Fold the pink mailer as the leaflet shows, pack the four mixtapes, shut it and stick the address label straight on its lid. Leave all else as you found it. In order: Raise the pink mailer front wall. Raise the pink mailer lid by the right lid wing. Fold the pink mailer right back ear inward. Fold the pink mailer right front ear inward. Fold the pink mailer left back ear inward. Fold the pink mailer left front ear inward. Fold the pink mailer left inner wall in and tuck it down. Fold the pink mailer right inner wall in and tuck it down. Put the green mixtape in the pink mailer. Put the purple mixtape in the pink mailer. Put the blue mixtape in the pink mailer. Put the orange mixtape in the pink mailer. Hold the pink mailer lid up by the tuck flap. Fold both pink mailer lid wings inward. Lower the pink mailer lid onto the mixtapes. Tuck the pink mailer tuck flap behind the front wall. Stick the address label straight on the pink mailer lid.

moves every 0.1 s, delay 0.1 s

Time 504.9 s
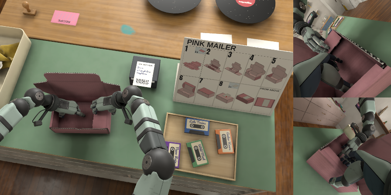C567 R462760342487599501401487505057t513505604i517574605m503574606r490575602e512691278 L428770342502600501400502500054t516507602i513418605m505463562r492467556e375695284

Li501503501
hold
Lt495498500i501503501
Li501504501
hold
Lt496499500
hold
R500502500
R501505500m500499499
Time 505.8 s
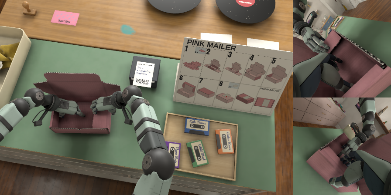C567 R462760342487599501401487505057t513505604i517574605m504574605r490575602e512691278 L428770342502600501400502500053t516507603i513419606m505463562r492467556e375695284

R502508500
R503508500m499500500
R503507500
R503507500
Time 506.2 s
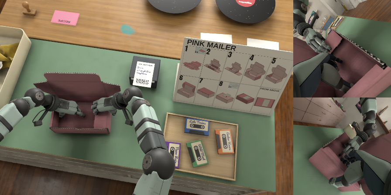C567 R463762342487599501401487505057t513505604i517574605m503574605r490575602e513693279 L428770342502600501400502500053t516507603i513419606m505463562r492467556e375695284

R503507500
Ri501500500m500499500 Li501503501
hold
R500501501
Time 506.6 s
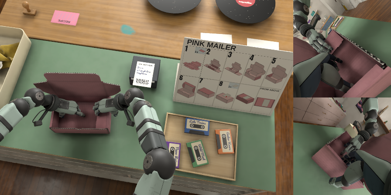C567 R464764341487599501401487505057t513505604i518575605m503575605r490575602e513693279 L428770342502600501400502500053t516507603i513419606m505463562r492467556e375695284

Rm501499500
hold
Ri500499500 Li501502500
Rt500501500 Li501501500
R500502500t500504500r500496500
R500503500t500505500m500500501r500495500
R501505501t500505500r500495500
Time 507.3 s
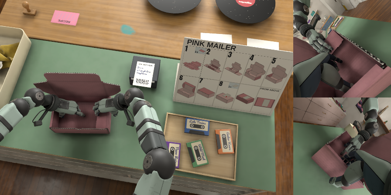C567 R464764341487599501401487505054t513507604i518574605m504574605r490573602e513694279 L428770342502600501400502500053t516507603i513418606m505463562r492467556e375695284

R501506501t500505500r499500500 Li502501500
R502506501t500504500r500501500
R502505501t500504500m500500499
R502505501t500504500 Li502502501
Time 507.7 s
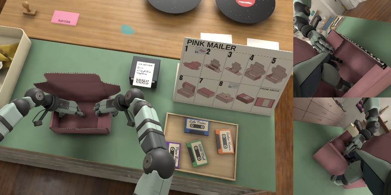C567 R464766342487599501401487505049t513512605i518574605m504575606r489573602e513695279 L428770342502600501400502499054t516507603i513418605m505463562r492467556e376695284

R502505501 Li501503501
R502505501t500503500
R502504501500500501500t500503500 Li501504501
R502502501t500503500
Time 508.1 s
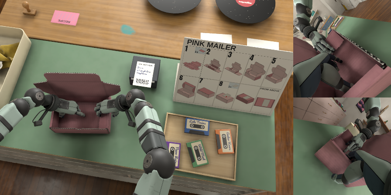C567 R465768342487599501401487505046t513516605i518574605m504575605r490573602e513696279 L428770342502600501400502500053t516507603i513418605m505463562r492467556e375695284

Rt500503500
hold
Rt500503500 Li502505501
Lt497499500
Rt499503500
Li501505501
Rt500503500
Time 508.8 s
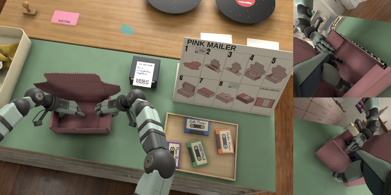C567 R465768342486599501401486505040t512522605i518575605m504575605r490574602e513696279 L428770342502600501400502500054t516507602i513419606m505463562r492467556e375695284

Rt500503500
Rt500503500 Li501506501
Rt500503500
Rt500498499i499498500
Rt500503498i499495500m500498500
Rt501509497i499492500m500496500r500498500
Rt501513497i500491500m500495500
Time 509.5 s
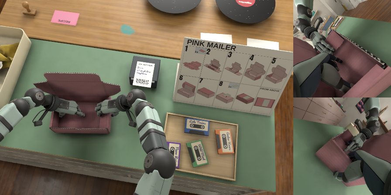C567 R465768342486599501401486505036t513525603i518573605m504574605r490573602e513696279 L428770342502600501400502500054t516508602i513419606m505463562r492467556e375695284

Rt502520493i500487499m500494499r500497500
Rt503524490i500484499m500493500r500496500
Rt503523490m500495500r500495500
R496499500500500501500t503524489i499488498m500494499r500495500 Li501506501
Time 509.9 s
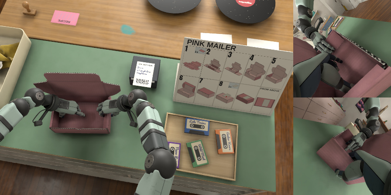C567 R466768342486599501401486506022t513531602i518565605m504567605r490568602e514697279 L429770342502600501400502500054t516508602i513420606m505463562r492467556e375695284

Rt503524489i499486497m500494499r500496500
Rt503525489r500496499
Ri500486497r500496499
Rt503525488
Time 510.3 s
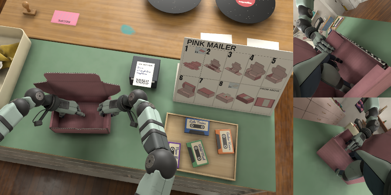C567 R466768342486599501401486506021t513531603i518564605m504565605r490565602e514697279 L429770342502600501400502500054t516508602i513420606m505463562r492467556e375695284

Rr500497500
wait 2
Rr500497500
hold
Rr500496500
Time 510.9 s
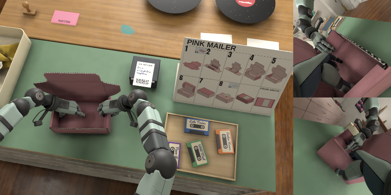C567 R466768342486599501401486506020t513531603i518564605m504565605r490565602e514697279 L429770342502600501400502500054t516508602i513420606m505463562r492467556e375695284

hold
Rr500496499
hold
hold
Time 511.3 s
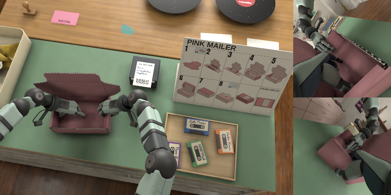C567 R466768342486599501401486506020t513531603i518563605m504565605r490564602e514697279 L429770342502600501400502500054t516508602i513420606m505463562r492467556e375695284

hold
hold
hold
hold
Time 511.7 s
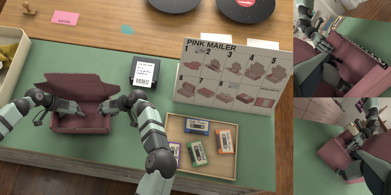C567 R466768342486599501401486506019t513531603i518562605m504564604r490564602e514697279 L429770342502600501400502500054t516508602i513420606m505463562r492467556e375695284

hold
hold
hold
Rt502525488
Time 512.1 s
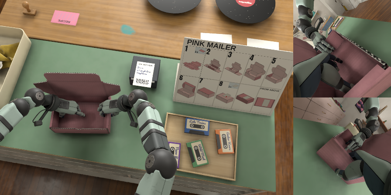C567 R466768342486599501401486506019t513531603i518562605m504564604r490563602e514697279 L429770342502600501400502500054t516508602i513420606m505463562r492467556e375695284

hold
hold
hold
hold
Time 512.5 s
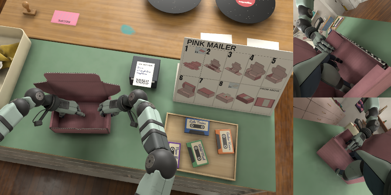C567 R467768342486599501401486506018t513532603i518562605m504563604r490563602e514697279 L429770342502600501400502500054t516508602i513420606m505463562r492467556e375695284

hold
Rt503528485i499486497m500496499r500496500
Rt504529484i499485496
Rt504532482i499483495m500493498
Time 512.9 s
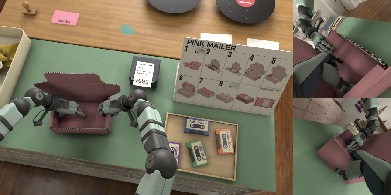C567 R467768342486599500401486506017t513532603i517561605m504563604r489563602e514697279 L429770342502600501400502500054t516508602i513420606m505463562r492467556e375695284

Rr501496499
Rm500495499r501496499
Rt504530483i500487496r500496499
Rm500499500
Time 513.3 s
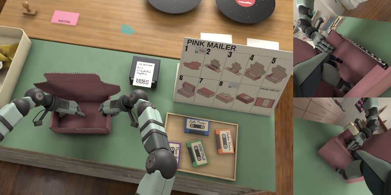C567 R467768342486599500401486507010t513535603i517556604m504558603r490559601e514697279 L429770342502600501400502500054t516508602i513420606m505463562r492467556e375695284

Rm500499500r500498500
Rt504527484m500498500r500500501 Lt497498500
Rt504525485 Lt498498500
Rt504528484i500487496m500495499r500497500 Lt499498500i501503501
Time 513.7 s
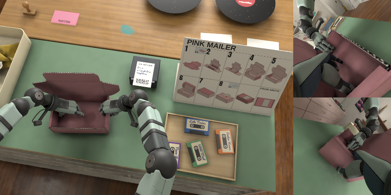C567 R467768342486599500401486507006t513538602i517555604m504557603r490558602e514697279 L428770342503600501400503500052t514508602i513422606m505463562r492467556e375695284

Rr500495499
Rt504528483 Lt500498501
Rr500496499 Lt501499501
Lt502499500i501502500
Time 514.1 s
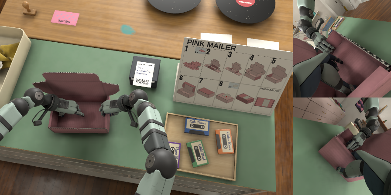C567 R467768342486599500401486507004t512538602i518554604m503556603r490557602e514697279 L428770342503600501400503500051t513507603i513423606m505463562r492467556e375695284

Li501501500
Lt504499500i501500500
hold
Lt505499501
hold
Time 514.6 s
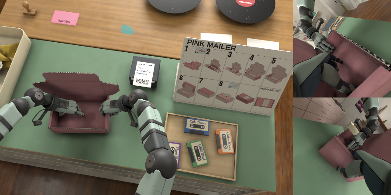C567 R467768342486599500401486507004t512538602i518554604m503556603r490556602e514697279 L428770343503600502400503500051t514507603i514423606m505463562r492467556e375695284

Lt504499500i501500500
Lt503499500
hold
Rm500496498r500496499 Lt503500500
hold
Li500500501
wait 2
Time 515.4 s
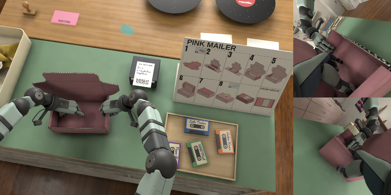C567 R467768342486599500401486507004t512538603i517554604m503556603r489556602e514697279 L428770343503600502400503500051t515507603i513423607m505463562r492467556e375695284

hold
Rt505528483 Li500498500
Li500497499
Li500496499
Rr501496499 Li500495499
Li500494499
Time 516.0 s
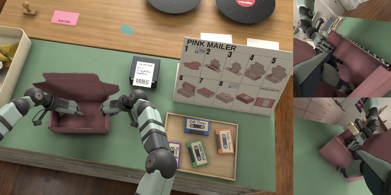C567 R467768342486599500401486507004t512538603i518554604m503556603r490556602e514697279 L428770342503600502400503500051t515506603i513422606m505463562r492467556e375695284

Lt502500500
Li500493498
Li500492498
hold
Li500492498
Rr500495499 Li501492498
Rt504524487i500491497m500497499r500496499 Li501492498
Rt503520490i500493498m500498499 Li501497499
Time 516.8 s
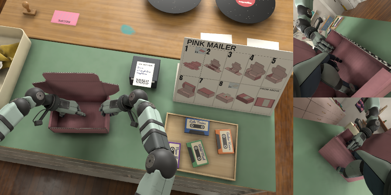C567 R467768342486599500401486506004t512538603i518554604m503556603r490556602e514697279 L428771342501600502400501500055t514508603i513416605m505463562r492467556e376695284

Rt502517493i500495499m500499500r500497499 Li501498500
Rt502515494i500497500r500498499 Li501500500
Rt502514494m500501500 Lt503499500i501501500
Rt502513494i500498499 Lt502499500i501502501
Li501503501
Li501504501
Rt502514494m500501501 Li501505501
Li501506501
Li501507502
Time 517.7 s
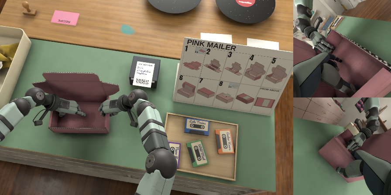C567 R467768342486599500401486506007t512537604i518554604m503558604r490556602e514696279 L429771342501600502400501500056t515508602i513416605m505463562r492467556e376695284

Li501508502
Ri499499500
Rt502513495 Li501509502
hold
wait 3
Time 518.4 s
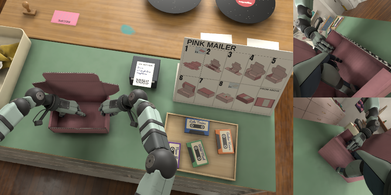C567 R467768342486599501401486506007t512536604i517555604m503558604r490556602e514696279 L429771342502600502400502500056t515509602i513417605m505463562r492467556e375695284

hold
hold
hold
hold
hold
hold
hold
hold
hold
hold
hold
Ri501499500
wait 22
Rt502514494
hold
Li501508501
hold
hold
L497511497
L497507496
